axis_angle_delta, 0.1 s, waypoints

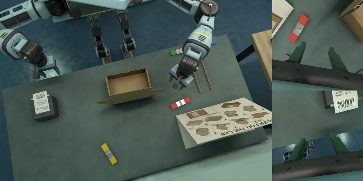R 398 -367 959, 21 -1 -98, -2 -100 1, 62. L 611 254 926, 16 -12 -98, -86 -50 -8, 60. Base. Camera 805 -29 1986, -20 6 -98, 26 97 1

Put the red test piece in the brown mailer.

right position: -1.7 -2.7 0.3; rotation: 0.12 0.99 0.02 2.1
left position: 7.2 0.8 -1.9; rotation: 0.14 0.26 -0.95 21.2; gripper: 6.3
base: 0.0 0.0 0.0
